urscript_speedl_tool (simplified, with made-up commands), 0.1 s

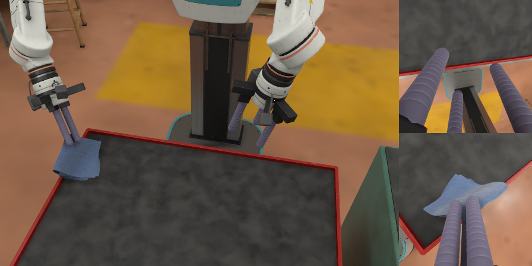R -317 732 678, 34 77 -55, -13 -54 -83, 10. L 113 645 629, -25 97 0, -97 -25 -1, 67. Camera 1766, 0 72 69, 100 0 0

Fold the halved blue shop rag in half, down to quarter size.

right: speedl(in_tool([0.071, 0.072, -0.034, 0.41, -0.33, 0.20]), a=5)
right: rq_move(243)
left: speedl(in_tool([0.000, 0.000, 0.000, 0.00, 0.00, 0.00]), a=5)
left: rq_move(109)
